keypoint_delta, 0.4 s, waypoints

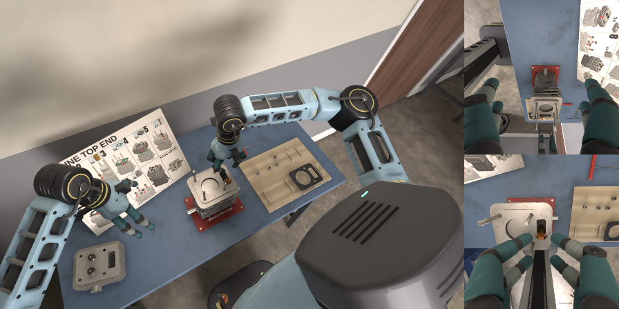R 17 639 376, 0 100 0, 87 0 49, 24, tips 18 -20 131, 19 20 131, -19 20 131, -19 -20 131. L -216 619 221, 27 95 15, -49 1 87, 112, tips 19 67 131, 19 -66 131, -19 -66 131, -19 66 131. Base. Camera 923, 5 84 54, 100 -6 0

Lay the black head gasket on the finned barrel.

R576498532474500513527500494t500486500i500514500m500514500r500486500 L500500500502500496498501504i500500500m500500500r500500500 B500500500
